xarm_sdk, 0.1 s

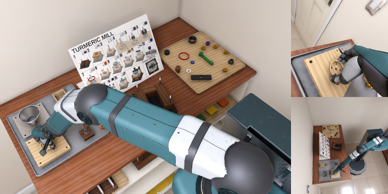R 314 -631 45, 0 0 -100, 35 -94 0, 49, tips 15 16 124, 21 80 125, 4 80 125. Base. Camera 322 48 1029, -38 -49 -78, -78 63 -1
arm.set_servo_cartesian([314.0, -631.3, 44.5, -180.0, -0.1, 20.6])
arm.set_gripper_position(438)
arm.move_thumb(15.4, 15.7, 124.4)
arm.move_index(21.0, 79.9, 125.2)
arm.move_middle(4.2, 80.5, 124.7)
base.move(0.0, 0.0, 0.0)

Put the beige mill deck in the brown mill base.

arm.set_servo_cartesian([314.1, -631.4, 46.3, -180.0, -0.1, 20.5])
arm.set_gripper_position(305)
arm.move_thumb(17.5, 42.1, 118.2)
arm.move_index(20.2, 58.7, 121.2)
arm.move_middle(4.3, 72.4, 123.5)
